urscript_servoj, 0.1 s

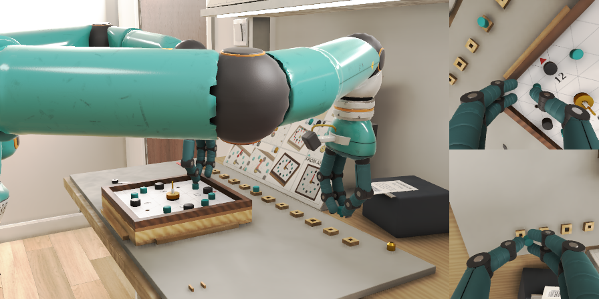R joints 99 61 -59 71 88 -93 -56, 627 -273 77, 1 7 -100, 5 100 7, 3, tips 0 -8 144, 12 13 146, -12 12 146. L joints 118 43 -82 96 -91 87 -62, 517 41 72, 10 9 -99, -76 -63 -13, 17, tips 0 17 145, 12 -17 147, -12 -17 146. Torso joints 378. Base. Camera 121 -825 337, 45 86 -22, 88 -47 -1
servoj([1.7266, 1.0688, -1.0308, 1.2330, 1.5437, -1.6229, -0.9760]) # right
rq_move(249) # right
set_thumb([0.000, -0.008, 0.144]) # right
set_index([0.012, 0.013, 0.146]) # right
set_middle([-0.012, 0.012, 0.146]) # right
servoj([2.0538, 0.7590, -1.4285, 1.6716, -1.5806, 1.5262, -1.0858]) # left
rq_move(221) # left
set_thumb([0.000, 0.017, 0.145]) # left
set_index([0.012, -0.017, 0.147]) # left
set_middle([-0.012, -0.017, 0.146]) # left
set_torso([0.378])
set_base([0.000, 0.000, 0.0000])

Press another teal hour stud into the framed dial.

servoj([1.7332, 1.1221, -1.0072, 1.4660, 1.5804, -1.6568, -0.6654]) # right
rq_move(255) # right
set_thumb([0.000, -0.003, 0.142]) # right
set_index([0.012, 0.009, 0.144]) # right
set_middle([-0.012, 0.007, 0.145]) # right
servoj([2.0448, 0.7549, -1.4347, 1.6677, -1.5896, 1.5188, -1.0870]) # left
rq_move(219) # left
set_thumb([0.000, 0.017, 0.146]) # left
set_middle([-0.012, -0.018, 0.147]) # left
